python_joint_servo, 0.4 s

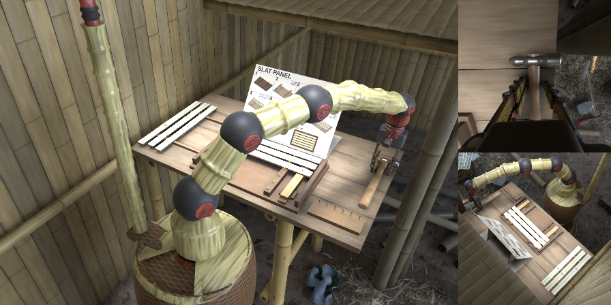R joints 30 40 33 38 0 69 -30, 702 -382 801, -1 1 -100, 1 -100 -1, 42. Torso joints 69. Base. Camera -522 -485 1713, 66 44 -61, 54 -84 -2
arm.servo_j([0.519, 0.703, 0.573, 0.669, 0.003, 1.203, -0.531])
arm.gripper.move(0.042)
torso.move(0.069)
base.move(0.000, 0.000, 0.000)

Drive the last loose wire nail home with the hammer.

arm.servo_j([0.518, 0.661, 0.563, 0.688, 0.003, 1.236, -0.529])
arm.gripper.move(0.036)
